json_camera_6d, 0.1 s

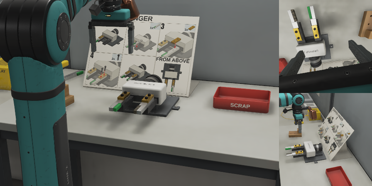R -85 -138 1336, 2 94 33, -97 -7 25, 110. Base. Camera 536, -2 -94 -34
{"arm": {"position": [-0.085, -0.138, 1.336], "rotation": [-0.255, 0.326, -0.910, -0.967, -0.068, 0.247], "gripper": 0.110}, "base": [0.000, 0.000, 0.000]}

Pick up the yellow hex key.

{"arm": {"position": [-0.086, -0.138, 1.336], "rotation": [-0.255, 0.328, -0.909, -0.967, -0.069, 0.246], "gripper": 0.110}, "base": [0.020, 0.010, 0.001]}
